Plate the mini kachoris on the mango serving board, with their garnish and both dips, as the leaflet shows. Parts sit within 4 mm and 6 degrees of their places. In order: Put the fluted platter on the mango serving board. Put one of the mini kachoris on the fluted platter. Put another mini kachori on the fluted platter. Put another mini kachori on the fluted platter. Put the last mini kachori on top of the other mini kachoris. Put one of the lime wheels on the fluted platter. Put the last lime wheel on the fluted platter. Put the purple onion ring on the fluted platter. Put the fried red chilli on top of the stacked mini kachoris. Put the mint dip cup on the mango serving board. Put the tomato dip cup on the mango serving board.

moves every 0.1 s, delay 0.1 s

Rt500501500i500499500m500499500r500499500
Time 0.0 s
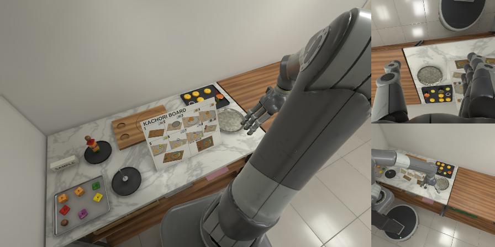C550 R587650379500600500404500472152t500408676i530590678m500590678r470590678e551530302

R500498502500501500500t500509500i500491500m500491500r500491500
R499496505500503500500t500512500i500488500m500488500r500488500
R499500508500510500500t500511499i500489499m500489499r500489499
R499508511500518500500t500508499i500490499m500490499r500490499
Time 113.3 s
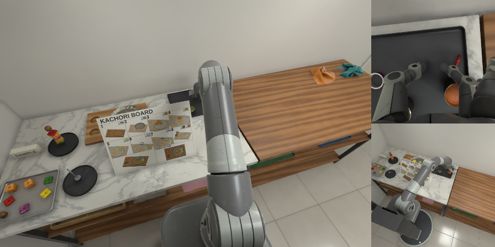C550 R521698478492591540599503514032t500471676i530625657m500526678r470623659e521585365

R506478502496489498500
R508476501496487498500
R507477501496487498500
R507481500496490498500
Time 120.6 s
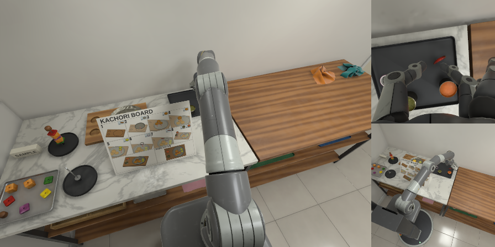C550 R522688484496595532600501510031t500471676i530625657m500526678r470623659e519594367

R497515515505503501500
R498515512505503501500
R499514509504503501500
R499512505
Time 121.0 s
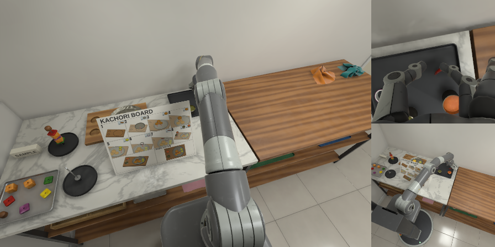C550 R521694490497592538600501505031t500471676i530625657m500526678r470623659e519602369

R500511502502501500500
R500508501
R500505500
hold
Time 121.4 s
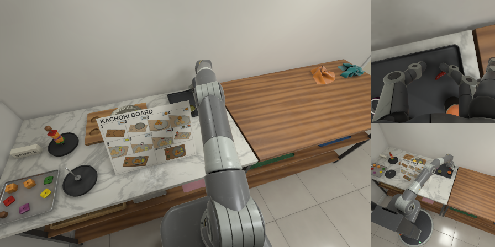C550 R521699492497591541600502503031t500471676i530625657m500526678r470623659e519606370

hold
R501500498
R502500496
R503500495
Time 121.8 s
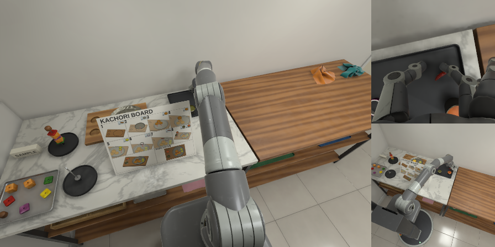C550 R521700492497591541600502503031t500471676i530625657m500526678r470623659e519605370

R504500495
R505500494
R505500492
R504500491
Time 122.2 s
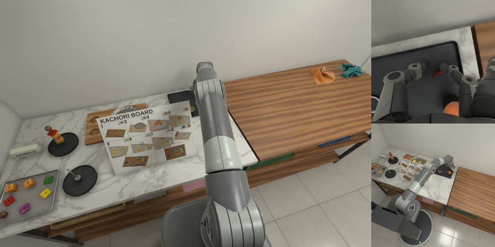C550 R523700489497591541600502503031t500471676i530625657m500526678r470623659e519601369

R503500491
R503500491
R503500490
R502500489
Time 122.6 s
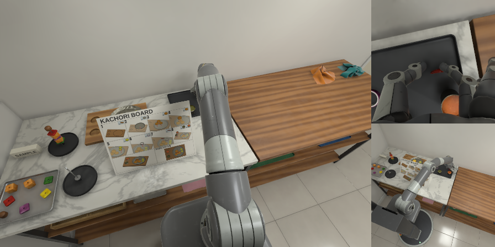C550 R524700485497591541600502503031t500471676i530625657m500526678r470623659e519595368

R500500490
R499500491
R499500492
R499500493
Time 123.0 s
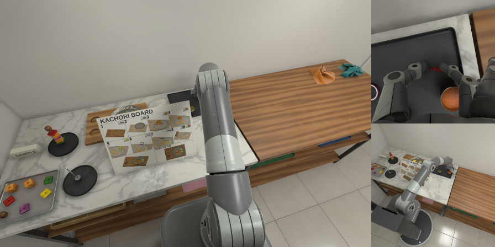C550 R525700481497591541600502503031t500471676i530625657m500526678r470623659e519590366

R499500495e503494498
R499500496
hold
hold
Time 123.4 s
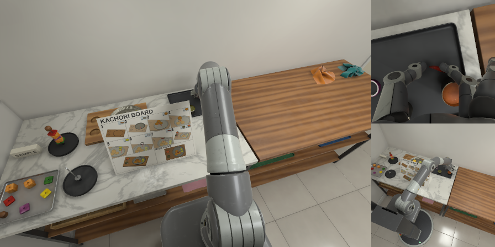C550 R524700479497591541600502503031t500471676i530625657m500526678r470623659e520587365

R499499500
R500494500
R500488500499498500500
R501482500497495499500
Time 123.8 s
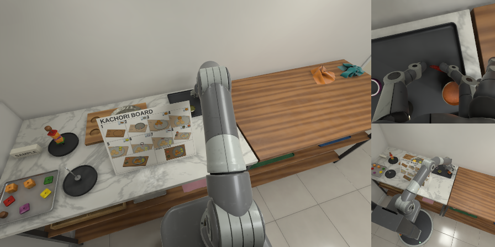C550 R524699478497591541600502503031t500471676i530625657m500526678r470623659e520586365

R503479501496492499500
R503477502495491499500
R504477501495491499500
R502482500496492499500
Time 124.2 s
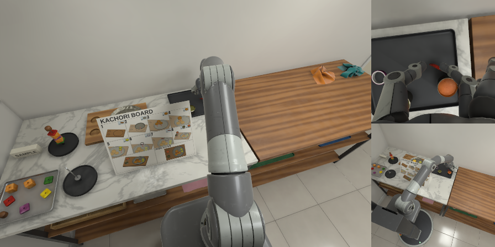C550 R525690479495593535599501514031t500471676i530625657m500526678r470623659e522584365

R501488500497495499500
R501493501
R501497501499499500500
R501499500500499500500
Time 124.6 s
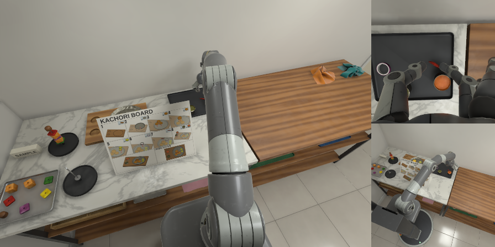C550 R525684479493595531598500521031t500471676i530625657m500526678r470623659e524585365

hold
hold
hold
Rt500497501m500504501
Rt500481505m500519505
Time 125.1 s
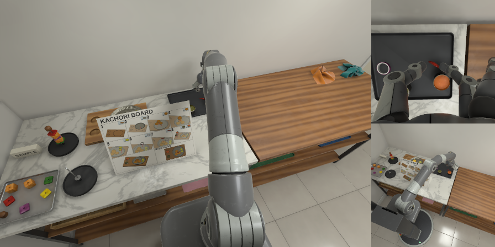C550 R526684479493595531597500522031t500471676i530625657m500526678r470623659e524585365

Rt500458506m500540506
Rt500444500m500549501
Rm500545495
hold
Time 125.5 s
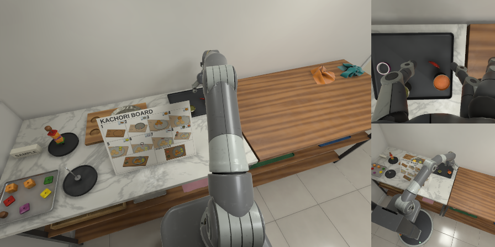C550 R526684479493595531597500522104t500436683i530625657m500563684r470623659e524585365

Rt500485494
Rt500491496
Rt500495498
R497499499500499500500t500507499m500492500r500502498
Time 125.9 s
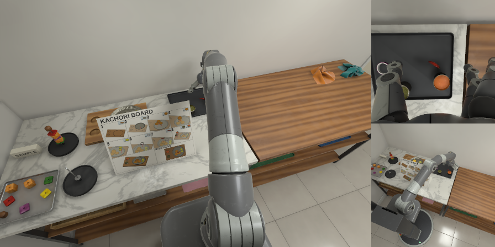C550 R526684479493595531597500522152t500409677i530625657m500590678r470623659e524585365

R493497497499496499500t500512500m500488500
R488497494498493498500t500511499m500489499
R485499492497490498500t500509499m500490499
R483501491496486497500t500508500m500489500
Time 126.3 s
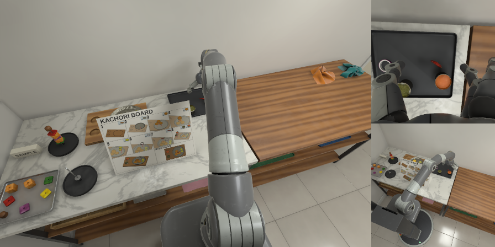C550 R523683477493595529596499528137t500418676i530625657m500578678r470622659e523584364

R481503491496483495500t500507500m500488500
R479505490496480494500t500507500m500488500
R478505489495478494500t500507500m500488500
R478505489496476493500t500507500m500488500
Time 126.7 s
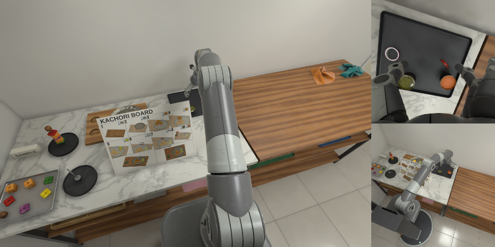C550 R514685473493597522585495552114t500427676i530625657m500564678r470622659e520585365

R478506489497475492500t500508499m500488500
R478506488497475492500t500509500m500488498
R477506488498475492500t500509499m500488492
R478506488499476492500t500510500m500488487
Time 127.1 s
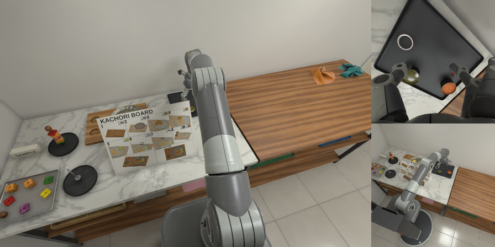C550 R505687468497599515559490580091t500436676i530625657m500550678r470622659e514586365

R478506488499476492500t500510500m500488485
R478506488500476492500t500510500m500489490
R478507489502477492500t500511496m500490495
R479507489502479493500t500512490m500491499
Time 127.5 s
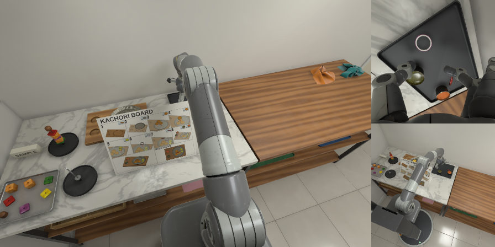C550 R495690462504599514523485596063t500446676i530625657m500533662r470622659e508584362

R481507489502482494500t500512485m500488499
R485507491502486496500t500512486m500495500
R489508493501490497500t500510491m500495500
R492508495501493498500t500508496m500497500
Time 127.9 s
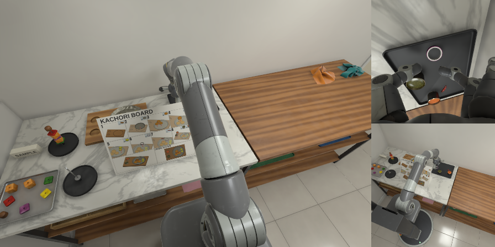C550 R487693458508598520494481598035t500463662i530625657m500521660r470622659e503580359

R495508498501496499500t500506499
R498506499500498499500t500505501
R500504499t500507501
R500502500
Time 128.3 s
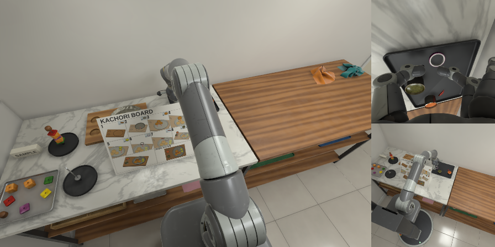C550 R484697457509597521485480597024t500471658i530625657m500519660r470622659e501581359

Rt500505500
Rt500500499m500499500
Rt500503498i500497503m500494497r500501499
Rt500503500i500500501m500501500r500503497
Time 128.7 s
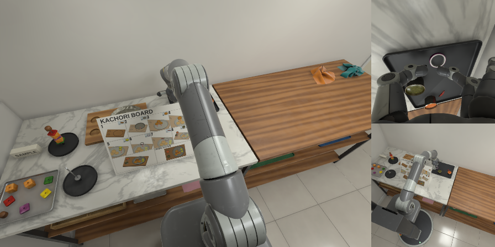C550 R484697457509597521485481597018t500476658i530625657m500518660r470622660e500581359

R500503500t500504499i500498502m500496498r500502498
R500508500t500502501i500501499m500503502r500505496
R499512500m500502501
R499513500r500503497
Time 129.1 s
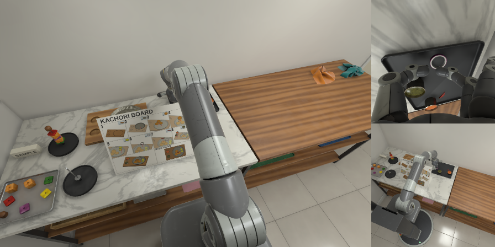C550 R484700457509597521485481597014t500480658i530623658m500516659r470623658e500582360

R500512500
R500508500
R500504500
R500503500
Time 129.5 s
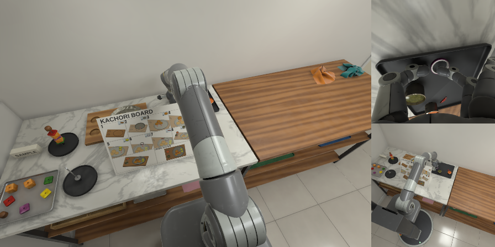C550 R484704457509597521486481597015t500480658i530623658m500518660r470625657e500585361

hold
hold
Rt500505500m500496500
Rm500495500
Rt500505500
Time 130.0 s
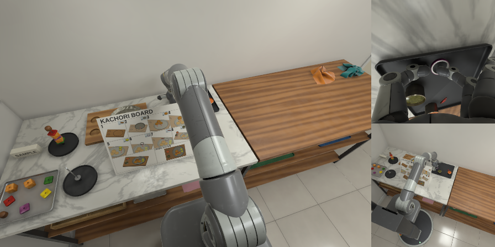C550 R484704457509597521485481597011t500482658i530623658m500516660r470625657e500586361

Rt500504500m500495500
Rt500503500m500495500
Rt500504500m500495500
Rt500504500m500495500
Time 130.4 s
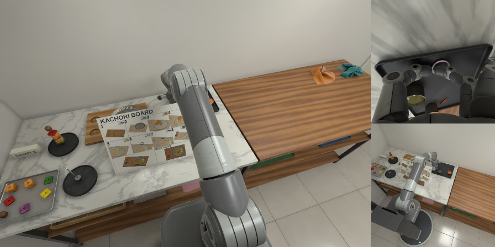C550 R484705457509597521485481597001t500486658i530623658m500510660r470625657e500586361

Rt500504500m500497500
Rt500500499i500501499m500498499r500499501
Rt500501498i500497502m500496497r500493506
Ri500495504
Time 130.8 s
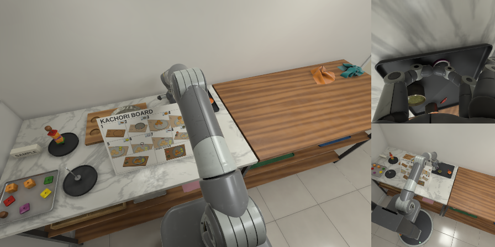C550 R484704457509597521485481597000t500488659i530623659m500509661r470624657e500586361

Rt500503498i500495504m500495497r500492506
Ri500498502m500495498r500492506
Rr500492506
Ri500500499r500492505
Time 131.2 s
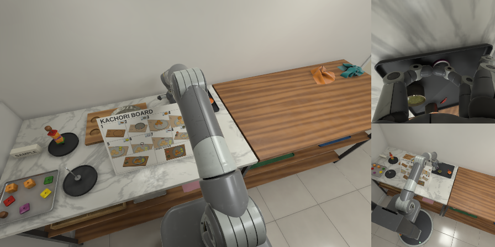C550 R484705457509597521485481597000t500487658i530614666m500509660r470614665e500586361

hold
Ri500498502r500495503
Ri500493504
hold
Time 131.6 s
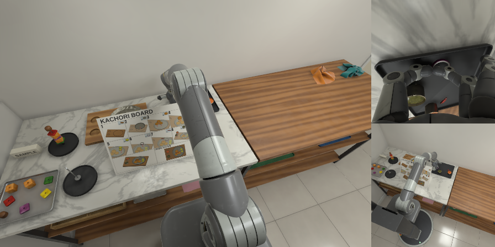C550 R484704457509597521485481597000t500487658i530613666m500509660r470607670e500586361

R500499500i500496502
R500493500i500498501
R499485499
R491479498500499500500
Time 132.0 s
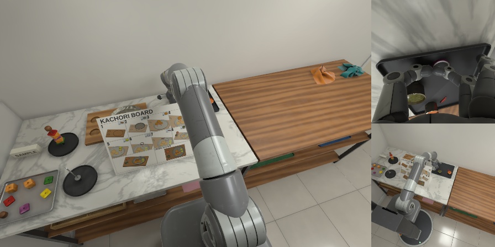C550 R484703457509597521485481597000t500487658i530606670m500509660r470605671e500585361

R481477496500497500500
R467482493500494500500
R455487490500490500500
R447492488500487500500
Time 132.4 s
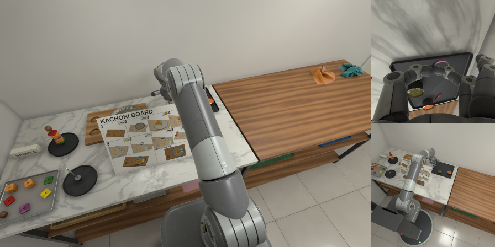C550 R473694454507597522479480596000t500487658i530606670m500509660r470605671e497580358

R443495488500485500500
R442497488500484500500
R442498487500484500500
R442498487500483500500
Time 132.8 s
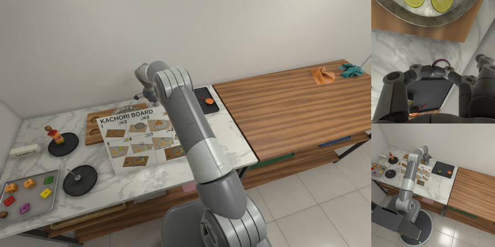C550 R448692449502597523457480588000t500487658i530606670m500509660r470605671e488581354

R443497488500483500500
R445498488500485501500
R449500489500487501500
R456502490500490500500
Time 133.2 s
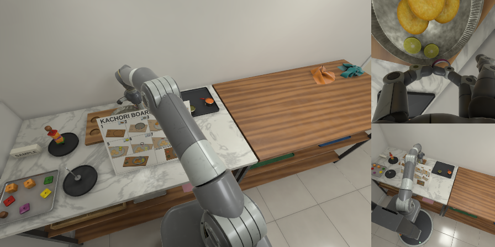C550 R423691444497597523437481575000t500487658i530606670m500509660r470605671e479588352

R465503493500493500500
R478506496501496501500
R489508498501498501500
R496506499
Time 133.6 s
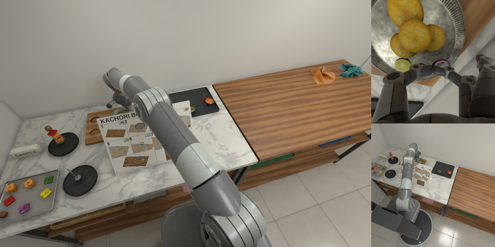C550 R409693440495597522430481569000t500487658i530606670m500508660r470605671e472597351

R499504500
R500502500
hold
hold
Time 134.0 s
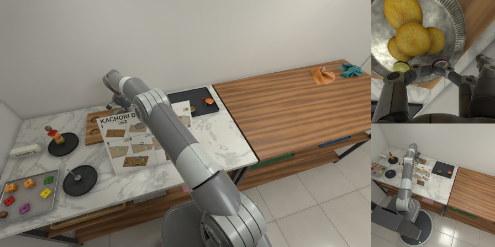C550 R408695440494597523430480568000t500487658i530606670m500508660r470605671e471598351

R500507499
R499513499
R499513499
R499508500500499500500
